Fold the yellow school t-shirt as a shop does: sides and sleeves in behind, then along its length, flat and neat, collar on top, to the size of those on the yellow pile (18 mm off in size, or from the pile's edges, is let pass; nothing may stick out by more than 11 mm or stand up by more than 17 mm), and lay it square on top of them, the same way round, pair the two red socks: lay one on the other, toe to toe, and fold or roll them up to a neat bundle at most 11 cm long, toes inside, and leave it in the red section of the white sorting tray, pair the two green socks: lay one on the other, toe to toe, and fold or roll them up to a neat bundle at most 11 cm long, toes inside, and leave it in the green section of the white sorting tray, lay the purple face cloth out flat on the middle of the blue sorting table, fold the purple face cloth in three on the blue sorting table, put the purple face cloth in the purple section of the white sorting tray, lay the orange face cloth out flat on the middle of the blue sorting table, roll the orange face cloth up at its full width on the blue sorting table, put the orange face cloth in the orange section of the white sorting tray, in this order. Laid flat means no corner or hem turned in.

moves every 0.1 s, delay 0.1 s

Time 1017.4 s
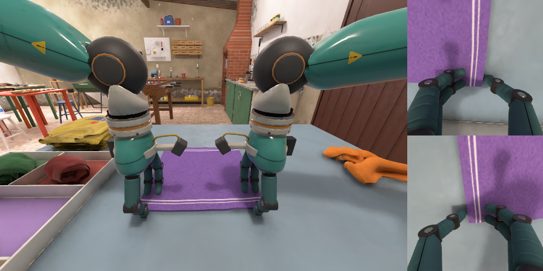C524 R525557304499600502500498600033t500474646i512525646m488525647e594483278 L472557303500600503499503400033t500526646i512475646m488476646e406471281 E500524

R500503500
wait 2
Ri500501501 Li500499501
R500502500500500500500m500501501 Lm500498501
R500502500501500500500 L500501500499499500500
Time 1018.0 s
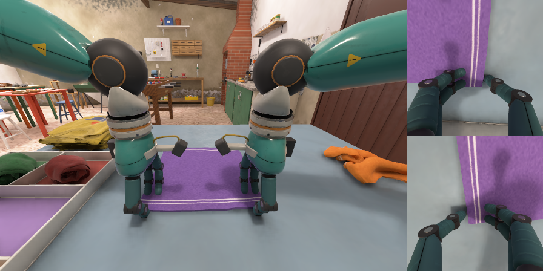C524 R525558304500600503500497600033t500474646i512525646m488525646e594483278 L472558303500600503500503400033t500526646i512475646m488475646e406471281 E500524

hold
R500501499t500502499i500499500m500499500 L500502500t500498499i500501500m500500501
R500501498t500506498i500496499m500496499 L500502499t500495498i500504499m500503499
R500502498t500501500i500499500m500499500 L500502498t500499500i500501500m500500501
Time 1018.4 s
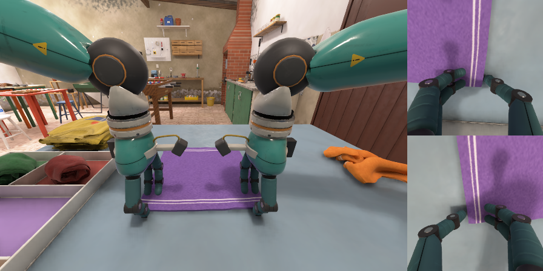C524 R525558304500600504500496600030t500476645i512524646m488524646e595483277 L472558303500600503500503400031t500524645i512476646m488476646e406471281 E500524

R500502497t500503500i500497500m500497500 L500501497t500498500i500502500m500502500
R500501496t500505499i500495499m500495499 L500501496t500495499i500504499m500505499
R500502496t500508498i500493499m500493499 L500502496t500492498i500507498m500507498
R501502497t500507498m500493498 L499502497t500495499i500505499m500505499
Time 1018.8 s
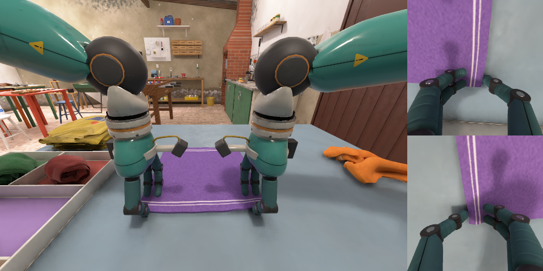C524 R525558303499600504500496600021t500482644i512520646m488520646e595483277 L473558302500600502500502400023t500519644i512479645m488479645e406471281 E500524

R501502497t500505499i500495499m500495499 L499501497t500495499i500505499m500505499
R500502497t500504499i500496499m500496499 L500501497i500504500m500504500
R500502497i500496500m500496500 L500502497t500496499i500504500m500504500
R500502496t500502500i500496500 L500502497i500504500m500503500
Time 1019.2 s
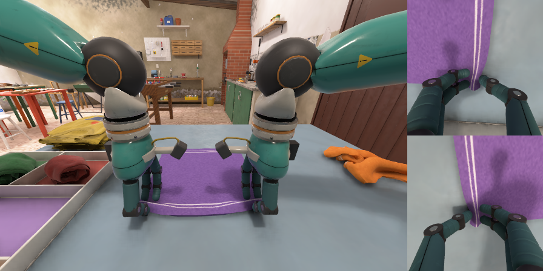C524 R525558302499600504500496600011t500487643i512515645m488515644e595484277 L472558301500600502500502400013t500514643i512484645m488484645e406471280 E500524

Rt500502500m500497500 L500502497t500497500m500503500
R500502497500500499500t500502500i500497500m500497500 L500502497i500503500m500503500
R500503496t500502500i500497500 L500502497t500498500i500503500
R500502496t500502500m500497500 L500502497t500498500i500503500m500503500
